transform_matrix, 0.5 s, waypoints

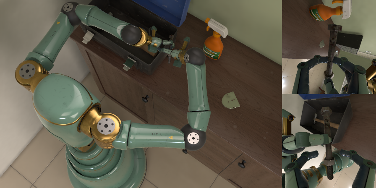R 413 -156 248, 13 66 -74, 40 -72 -57, 35, tips 0 -23 85, 0 23 85. L 434 -155 248, 46 -68 -57, 31 -48 82, 3, tips 0 9 84, 0 -4 84. Camera -65 -473 1337, 25 26 -93, 60 -80 -6
right matrix: 0.906 0.403 0.128 0.413 0.225 -0.717 0.660 -0.156 0.358 -0.569 -0.740 0.248; gripper: 0.035; thumb: 0.000 -0.023 0.085; index: 0.000 0.023 0.085
left matrix: 0.835 0.308 0.455 0.434 0.550 -0.482 -0.682 -0.155 0.009 0.820 -0.572 0.248; gripper: 0.003; thumb: 0.000 0.009 0.084; index: 0.000 -0.004 0.084

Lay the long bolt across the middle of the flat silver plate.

right gripper: 0.019; thumb: 0.000 -0.017 0.084; index: 0.000 0.013 0.085
left matrix: 0.835 0.308 0.455 0.434 0.550 -0.482 -0.682 -0.155 0.009 0.820 -0.572 0.247; gripper: 0.000; thumb: 0.000 -0.005 0.074; index: 0.000 0.017 0.061
